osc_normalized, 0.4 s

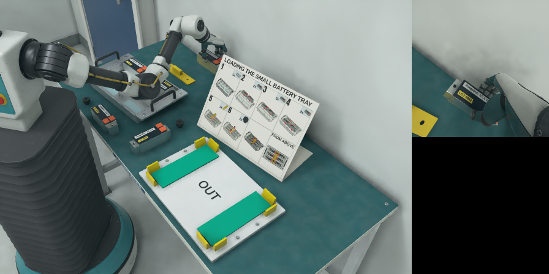R 564 -555 130, 0 0 -100, 81 -59 0, 42, tips 17 17 125, 21 75 126, 4 74 125, -13 74 122, -28 73 109. Base. Camera -892 -893 1104, 70 18 -70, 23 -97 -1

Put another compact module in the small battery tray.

[0.137, 0.364, 0.059, 0.002, 0.004, 0.197, 0.42, -0.010, 0.001, 0.001, 0.000, 0.000, 0.000, 0.000, 0.000, 0.000, 0.000, 0.000, 0.000, 0.006, -0.006, 0.000, 0.000, 0.000, 0.000]
